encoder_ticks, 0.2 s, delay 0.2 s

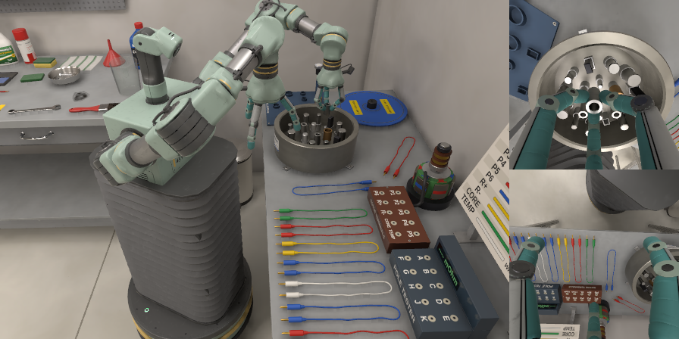R joints 126 12 -79 88 -105 137 123, 383 -8 1163, 0 0 -100, 0 100 0, 142, tips 0 -82 147, 71 41 147, -71 41 147. L joints -22 126 23 101 -88 97 -9, 420 424 1011, 0 1 -100, 100 -4 0, 17, tips 0 16 145, 15 -8 145, -14 -8 144. Torso joints 255. Base. Camera 754 -776 1707, -37 69 -63, 89 45 -2
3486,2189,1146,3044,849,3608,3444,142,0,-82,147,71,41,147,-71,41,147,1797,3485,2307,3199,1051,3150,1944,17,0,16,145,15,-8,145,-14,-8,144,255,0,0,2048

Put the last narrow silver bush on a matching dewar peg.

3486,2189,1147,3044,849,3608,3445,142,0,-82,147,71,41,147,-71,41,147,1750,3480,2326,3235,1051,3089,2013,2,0,2,137,-3,0,135,5,3,131,255,0,0,2048
